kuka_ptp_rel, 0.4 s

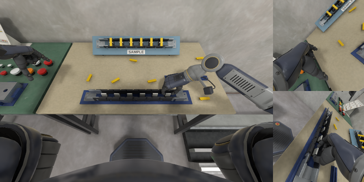R joints 68 77 -91 106 107 -70 -56, 386 -172 892, 0 1 -100, 2 100 1, 19, tips 15 23 124, 15 70 125, 7 43 74, -10 40 66, -22 40 59. L joints 90 81 -61 97 88 -83 -6, 433 436 1032, 0 0 -100, -98 17 0, 71, tips 15 12 123, 15 -104 124, 6 -44 75, -10 -40 66, -21 -40 59. Torso joints 525. Base. Head 0 58. Camera 101 1 1372, 53 0 -85, 0 -100 0

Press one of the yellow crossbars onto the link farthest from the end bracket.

R: PTP_REL {A1 1.56, A2 3.70, A3 2.97, A4 1.10, A5 3.34, A6 -0.76, A7 2.90}
R: GRIP(18.7)
L: PTP_REL {A1 -2.39, A2 -0.92, A3 -1.84, A4 1.79, A5 -2.72, A6 1.71, A7 3.58}
L: GRIP(47.5)
L: SET_thumb({thumb_x 0.0, thumb_y -17.8, thumb_z 1.4})
L: SET_index({index_x 0.1, index_y 14.7, index_z 1.0})
SET_torso({t1 -1.6})
